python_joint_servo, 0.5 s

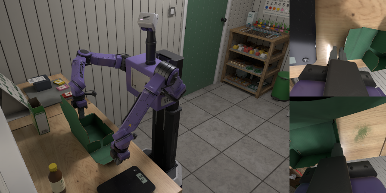R joints 106 27 77 92 -44 -103 95, 507 -68 88, 0 -2 -100, 1 -100 2, 0. L joints 144 21 -5 100 18 -54 -4, 499 310 30, 0 -29 -96, 1 -96 29, 10. Torso joints 706. Base. Camera 904 1034 904, -53 -67 -52, -79 61 1
right.servo_j([1.852, 0.467, 1.352, 1.611, -0.772, -1.794, 1.660])
right.gripper.move(0.000)
left.servo_j([2.517, 0.361, -0.089, 1.739, 0.315, -0.949, -0.063])
left.gripper.move(0.010)
torso.move(0.706)
base.move(0.000, 0.000, 0.000)

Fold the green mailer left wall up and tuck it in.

right.servo_j([1.835, 0.462, 1.350, 1.608, -0.786, -1.777, 1.653])
left.servo_j([2.618, 0.503, 0.001, 1.731, 0.466, -1.144, -0.006])
left.gripper.move(0.040)
base.move(0.000, 0.000, -0.001)
